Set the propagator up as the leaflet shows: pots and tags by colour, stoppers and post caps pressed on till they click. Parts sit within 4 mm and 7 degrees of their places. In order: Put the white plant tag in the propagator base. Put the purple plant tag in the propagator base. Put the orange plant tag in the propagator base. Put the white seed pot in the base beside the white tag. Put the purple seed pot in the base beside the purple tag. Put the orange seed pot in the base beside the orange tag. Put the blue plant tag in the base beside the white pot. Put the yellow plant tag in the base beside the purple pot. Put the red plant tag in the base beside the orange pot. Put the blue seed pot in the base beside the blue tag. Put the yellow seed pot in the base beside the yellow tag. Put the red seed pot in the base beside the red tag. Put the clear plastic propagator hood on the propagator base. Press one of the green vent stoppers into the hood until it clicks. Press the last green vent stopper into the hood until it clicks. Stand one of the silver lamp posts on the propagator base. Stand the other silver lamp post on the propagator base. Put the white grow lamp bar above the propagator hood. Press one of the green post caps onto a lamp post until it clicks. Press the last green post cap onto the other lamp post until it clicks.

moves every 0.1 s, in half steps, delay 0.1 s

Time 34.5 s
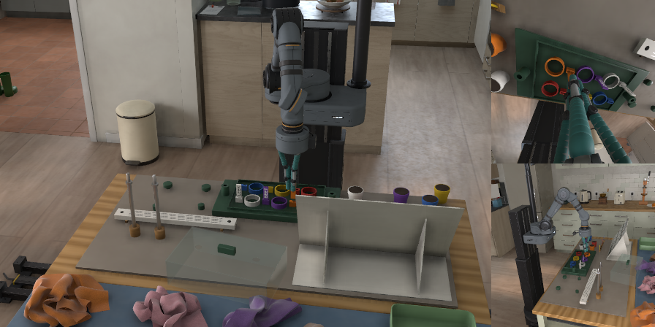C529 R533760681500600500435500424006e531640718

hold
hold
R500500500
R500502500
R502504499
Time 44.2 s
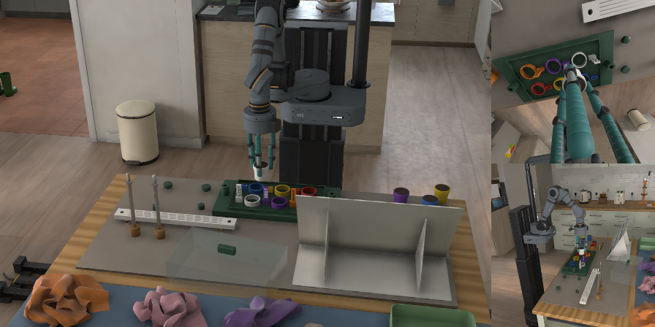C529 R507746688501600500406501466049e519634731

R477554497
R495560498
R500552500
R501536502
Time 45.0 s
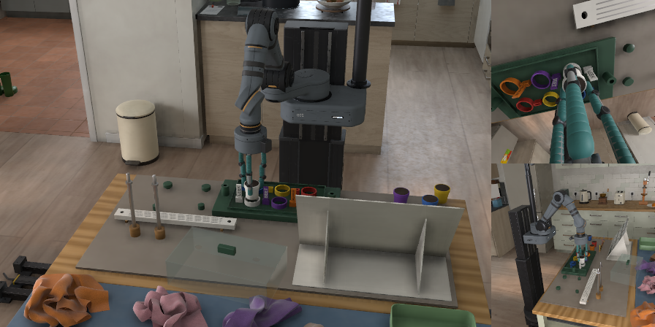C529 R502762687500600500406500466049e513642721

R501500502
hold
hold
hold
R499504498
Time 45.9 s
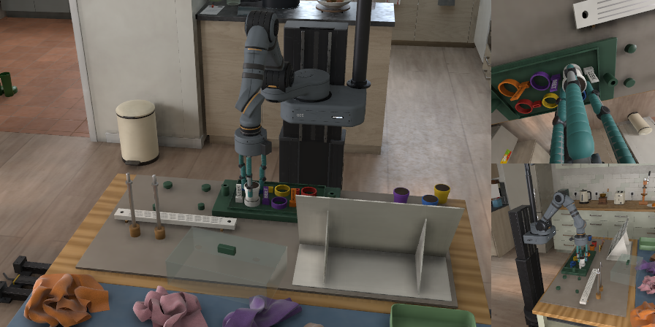C529 R502764687500600500406500466049e512642720

R500510500e495510498
R500510500
R500510500
R502512499
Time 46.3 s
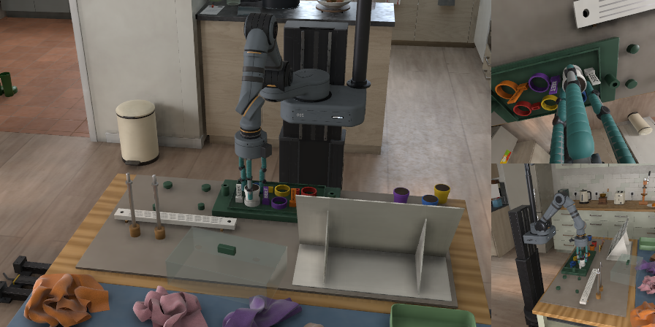C529 R502767687500600500406500466049e511644719

R502510499
hold
hold
R500500500500500500515
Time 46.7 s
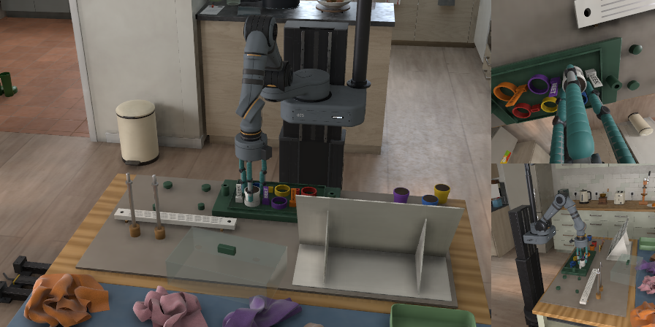C529 R502768687500600500406500466049e511645718

R500500500500500500510
hold
hold
hold
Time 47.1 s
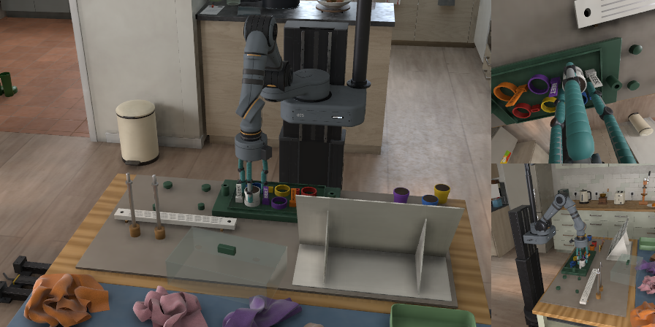C529 R502768687500600500406500466059e511645718

hold
R500484500
R504466500500500500508
R518450501
R534442502
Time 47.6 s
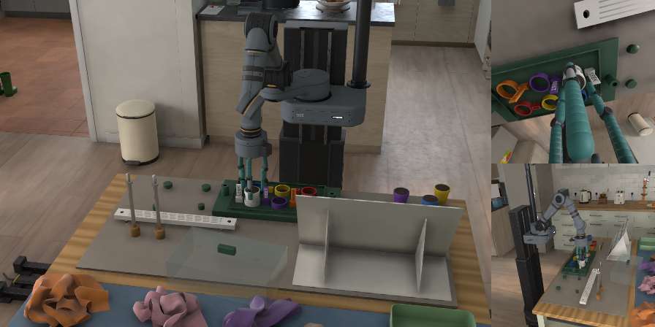C529 R502765687500600500406500466060e512643721

R558446502
R580458503
R596472503
R603484504
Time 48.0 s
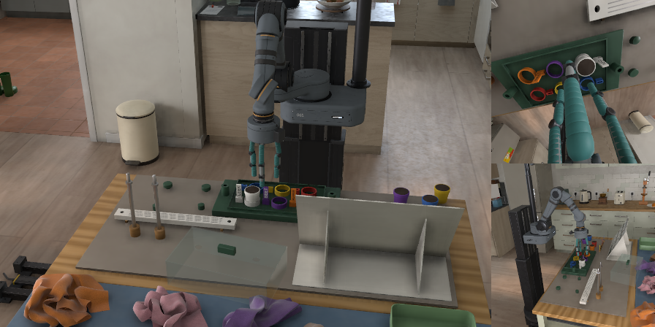C529 R514753688500600499406500466068e521636728

R606494502
R606498502502500499500
R605500503
R605500503
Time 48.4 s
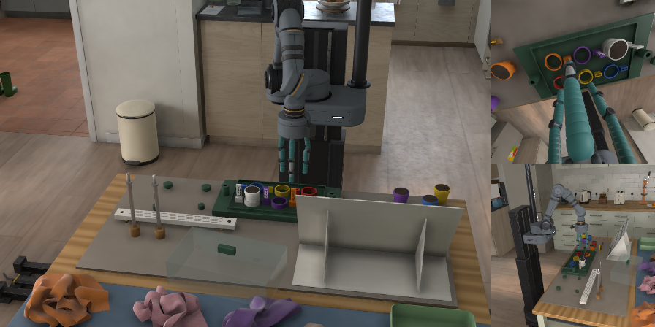C529 R537751688499600500406499466067e534633728

R605500505
R605500505
R605500503
R605500503
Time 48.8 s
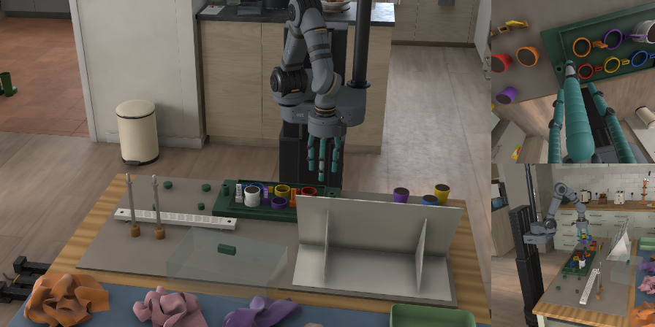C529 R561751689499600500406499466067e547633726

R605500503
R605500503
R607500504
R605502505
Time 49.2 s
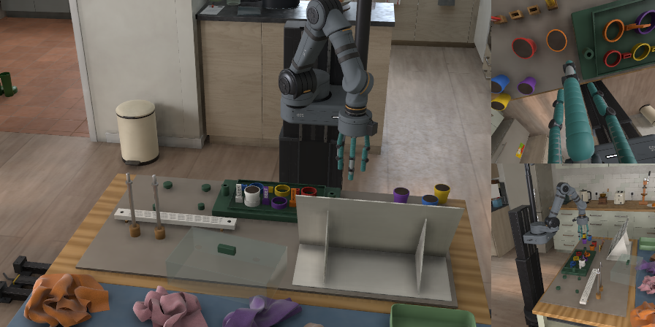C529 R584751690499600500406499466068e561634723

R605504503
R602508502e565524488
R599516501
R591526503
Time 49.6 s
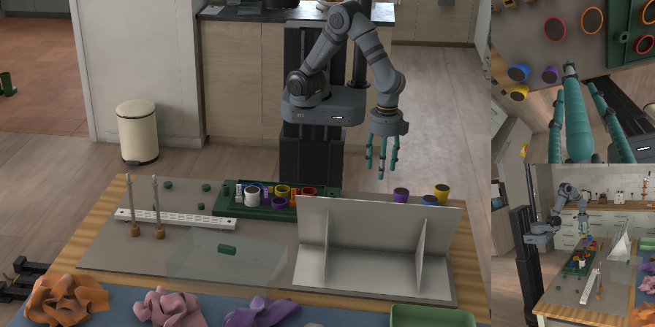C529 R607752691499600500406499466068e577638721

R567536503
R538540501
R513532499
R502522499
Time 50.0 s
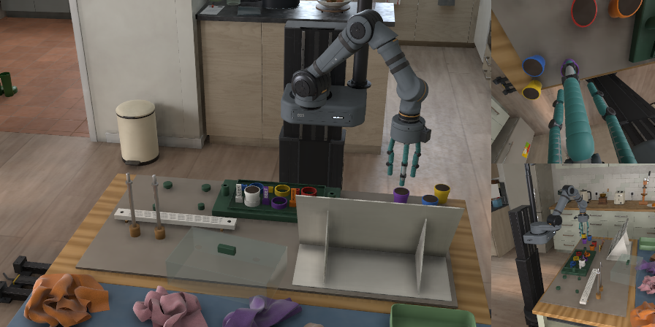C529 R622759691499600500406499466068e590644718

R500514500
R500508500
R500504500
hold
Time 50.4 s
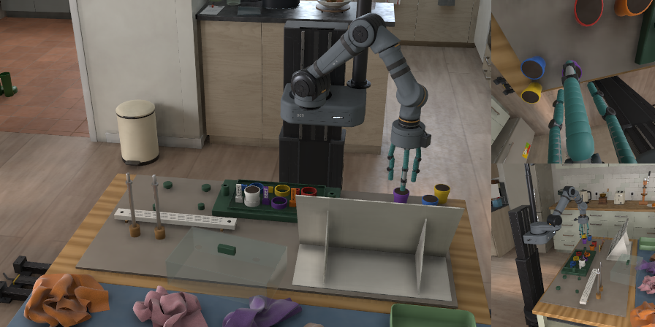C529 R623763691500600500406500466068e591646717

hold
R499504494
R500510489
R500522491
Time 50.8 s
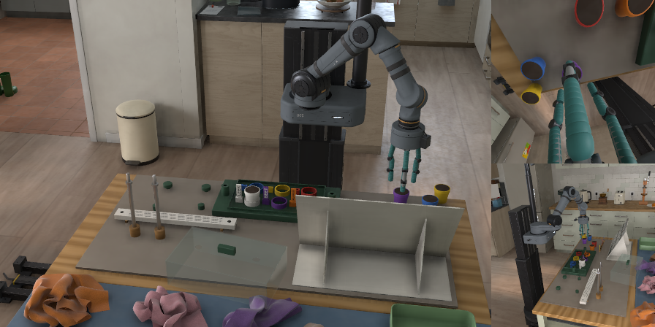C529 R623764690500600500406500466067e592646716

R501534497
R500538500
R498534501
R498524501
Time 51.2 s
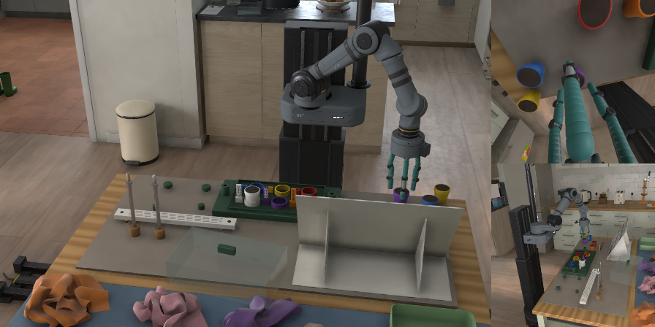C529 R623771690500600500406500466067e594650713

R500514500
R500508500
R500506500
hold
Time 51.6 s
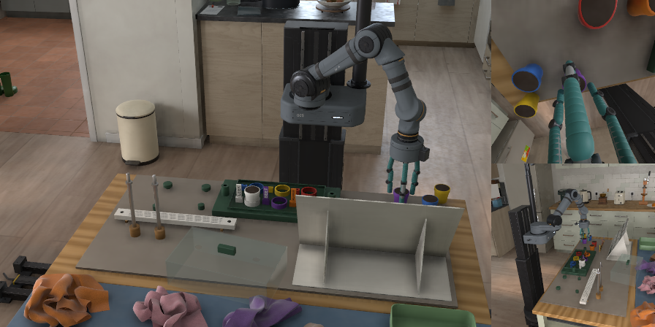C529 R623774690500600500406500466068e596653712

hold
R500500500500500500479
hold
hold
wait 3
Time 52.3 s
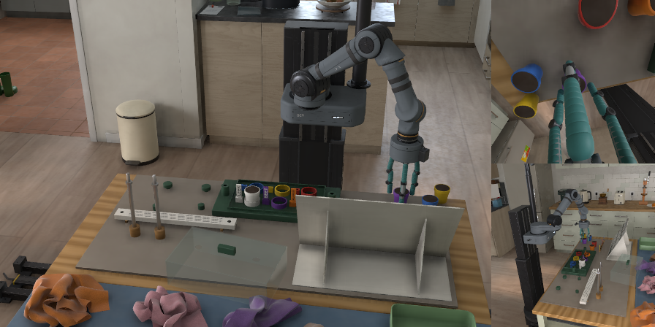C529 R623774690500600500406500466067e596653712

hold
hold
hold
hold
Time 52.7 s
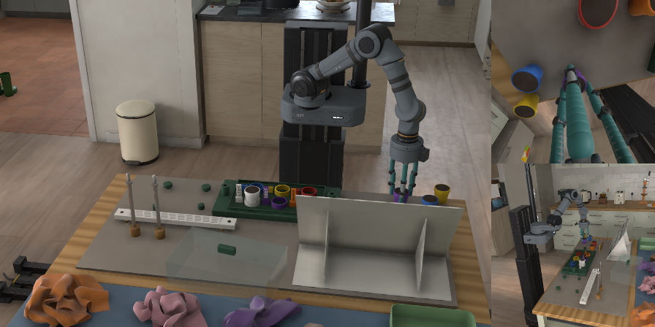C529 R623774690500600500406500466049e596653712

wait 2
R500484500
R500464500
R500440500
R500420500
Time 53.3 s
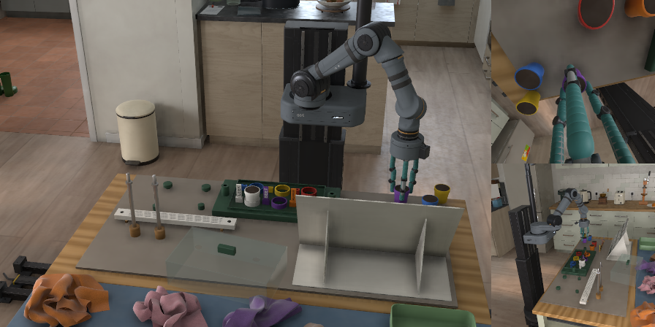C529 R623771690500600500406500466049e594651713

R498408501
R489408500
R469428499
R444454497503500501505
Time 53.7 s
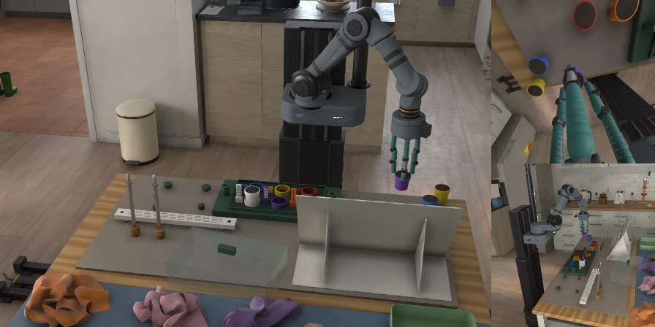C529 R622751690501600499406500466051e586641720

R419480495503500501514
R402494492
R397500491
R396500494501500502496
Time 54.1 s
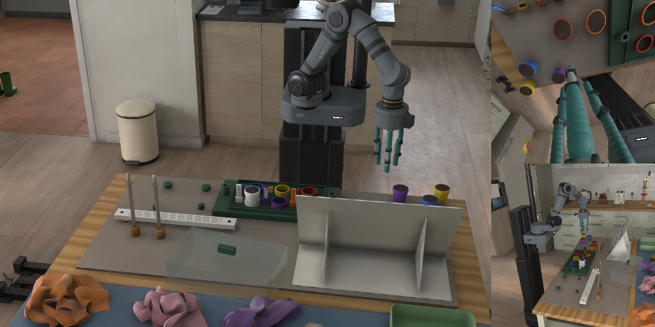C529 R605745688501600500406501466050e573636723

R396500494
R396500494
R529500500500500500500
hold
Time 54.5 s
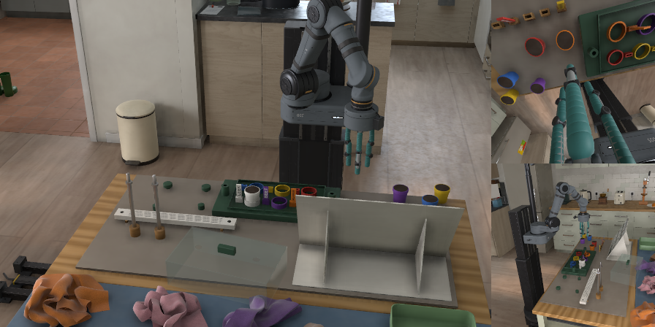C529 R582745687500600500406500466047e558633725

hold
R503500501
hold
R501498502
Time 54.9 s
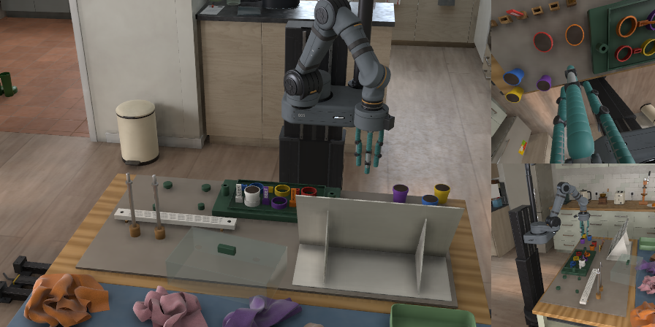C529 R592745687500600500406500466046e564634724

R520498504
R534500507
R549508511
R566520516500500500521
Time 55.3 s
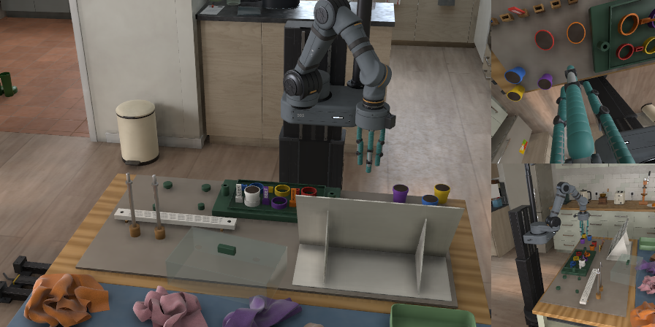C529 R595745688500600500406500466046e566634724

R581532518
R585538519
R582540520
R572538518
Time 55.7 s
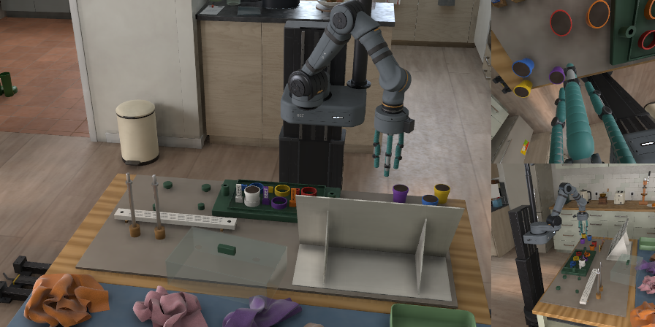C529 R611751692500600500406500466059e579638722

R551536512
R532534508
R514526502
R504518500
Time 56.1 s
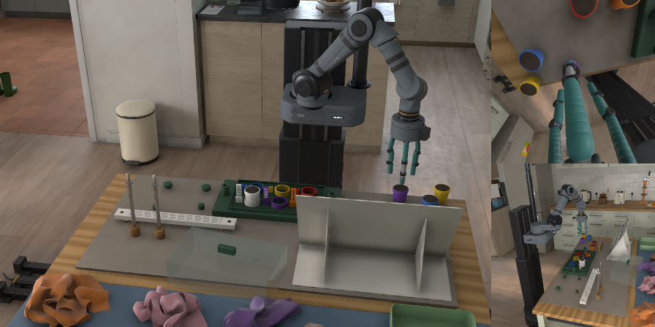C529 R623760695500600500406500466067e591643720

R500512500
R498508501
hold
hold
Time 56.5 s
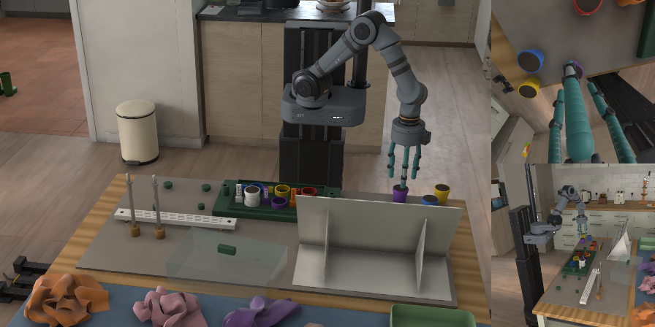C529 R624763695500600500406500466067e593645719

R497504497
R493510494
R496524495500502500500
R499536498
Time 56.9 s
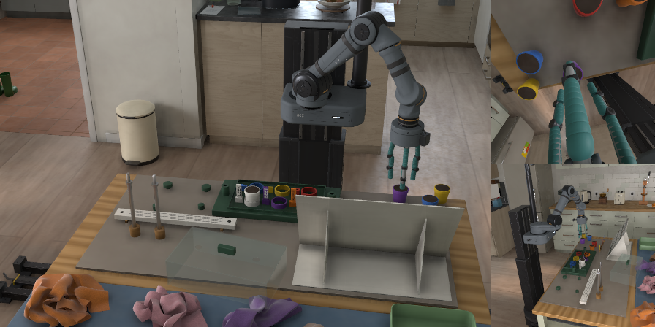C529 R623764695500600500406500466067e592645718

R500538500
R500532500
R500524500
R500516500
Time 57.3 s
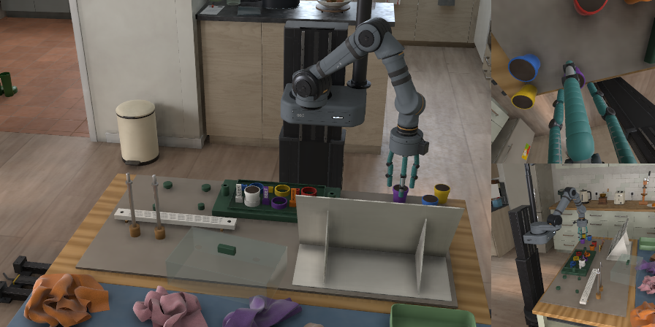C529 R623771695500600500406500467067e596649715

R500510500
R500506500
hold
hold
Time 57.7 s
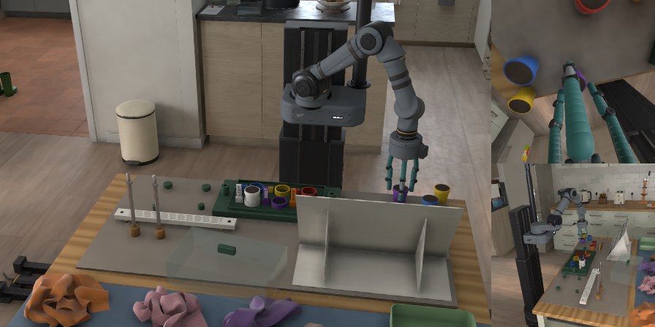C529 R623774695500600500406500467067e597651714

R500500500500500500479
hold
hold
hold
hold
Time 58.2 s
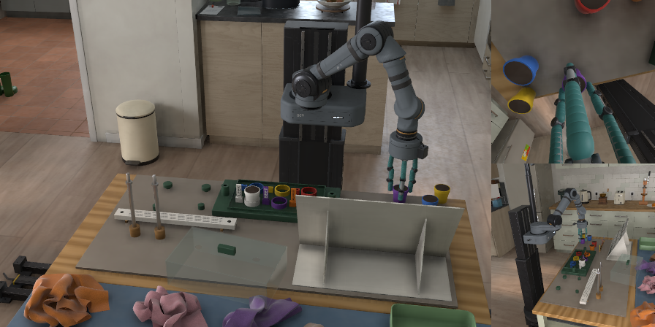C529 R623774695500600500406500467053e597651714

hold
hold
hold
R500484500
R500464500
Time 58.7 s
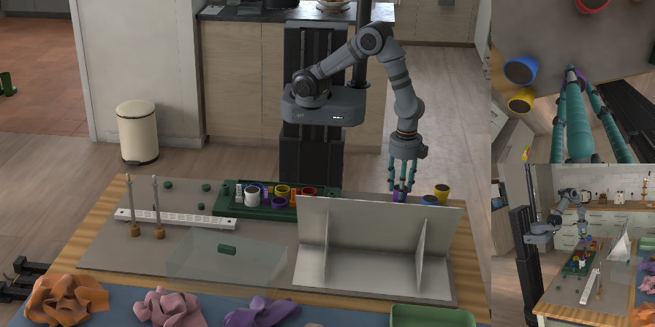C529 R623774695500600500406500467049e597651714

R498440501
R498420501
R496408502
R489406500
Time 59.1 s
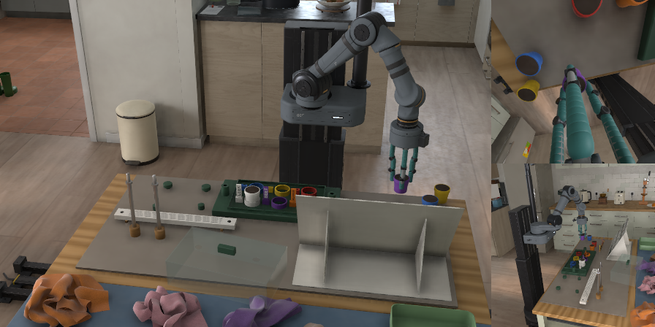C529 R623762694501600500406501467049e591644719

R468428497
R444454492
R418480489
R402494487
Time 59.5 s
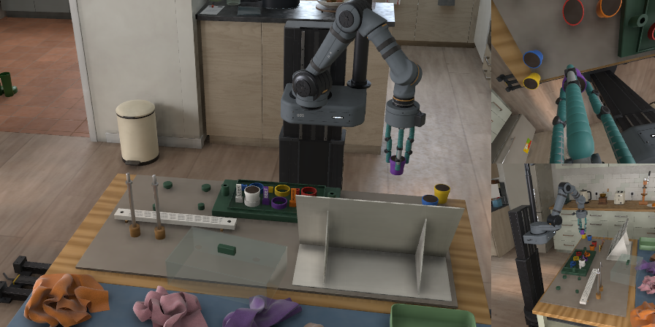C529 R616746694501600500406501467049e580636724

R398500489
R397500490
R396500488
R396500488
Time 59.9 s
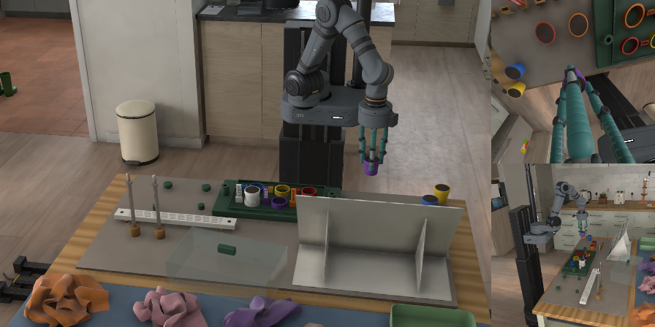C529 R594745691501600500406501467049e565633726

R398500487
R398500487
R396500488
R396500488
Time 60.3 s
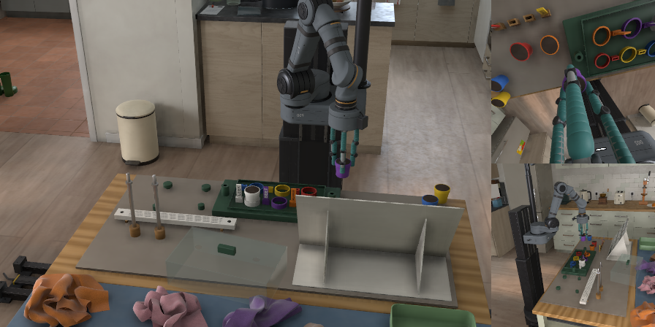C529 R571745689501600500406501467049e551632728

R396500488
R398500487
R398500487
R398500489
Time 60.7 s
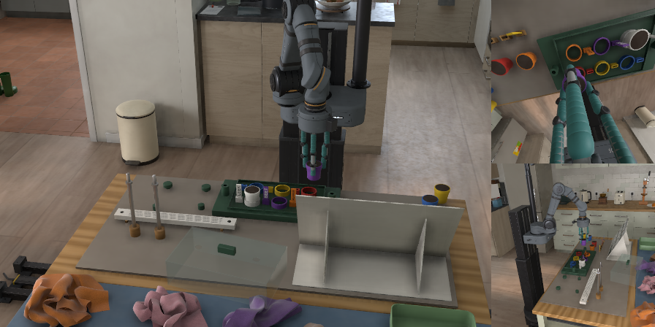C529 R548745686501600500406501467049e539632729

R405504488498500501500
R417514491
R447534493
R474554496499500503500
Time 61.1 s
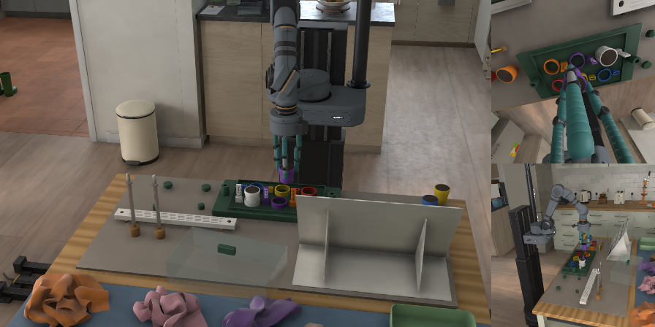C529 R527747684501600500406501467049e529634727

R492560497
R499554498
R500536500
R501522502
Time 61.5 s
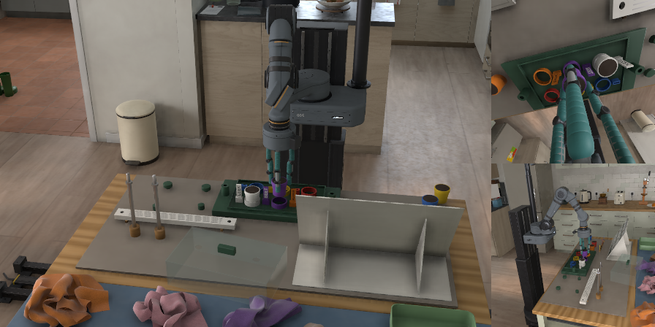C529 R524759683500600500406500466049e527639719

R501512502
hold
hold
R500500500
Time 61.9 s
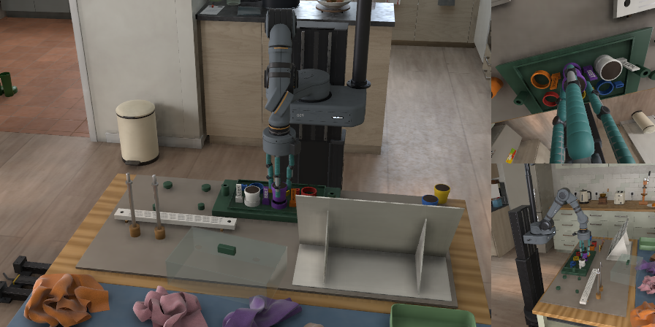C529 R523762683500600500406500466049e526640717

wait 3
R502504499
R502508499
R500510500
R500510500
R500510500
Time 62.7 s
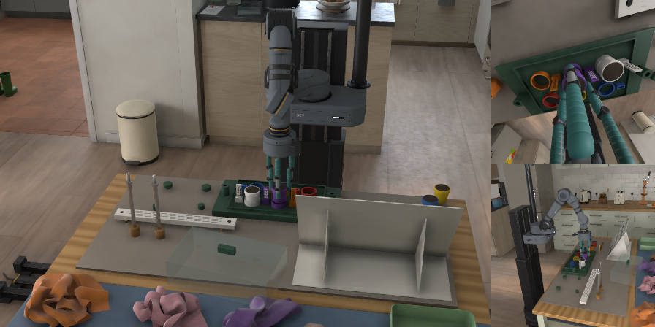C529 R524764683500600500406500466049e526641716

R500510500
R500512500
R500512500
R500510500
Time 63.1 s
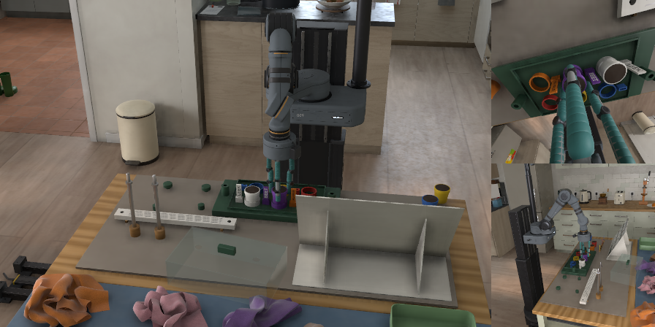C529 R524766683500600500406500466049e526642714

R500508500
hold
R500502500
hold
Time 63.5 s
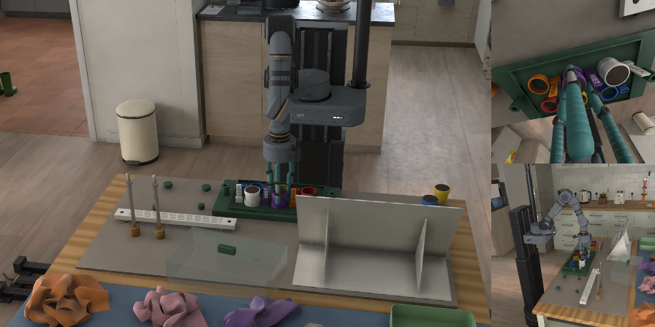C529 R524768683500600500406500466049e526643713

hold
R500502500500500500515
R500502500500500500510
hold
hold
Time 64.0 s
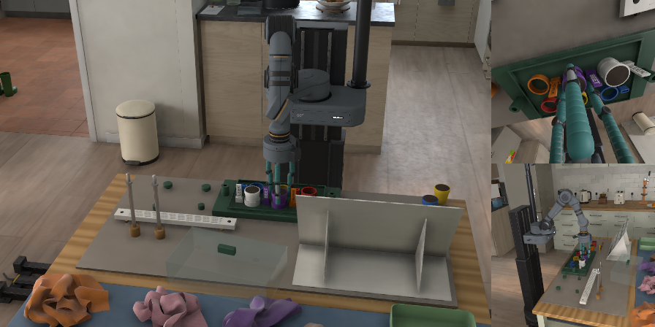C529 R524769683500600500406500466057e526643712

hold
hold
R500484500
R504466498500500500508
R516450497
